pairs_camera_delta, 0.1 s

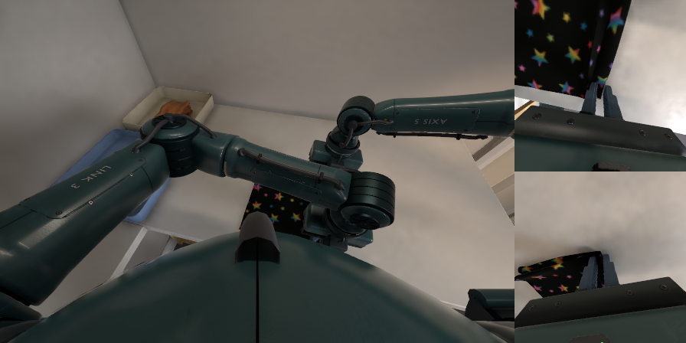R 175 31 533, -9 67 74, 97 24 -10, 12. L 139 151 436, -4 54 84, 97 22 -9, 13. Base. Head 0 52. Camera 1251, 0 -62 -78

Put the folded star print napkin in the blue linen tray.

R: position x=-4 y=-1 z=+1 grip=-6 | L: position x=-5 y=+0 z=+2 grip=-7 | base forward=+0 left=+0 turn_left=+0.0 | head pan=+0.1 tilt=-0.1
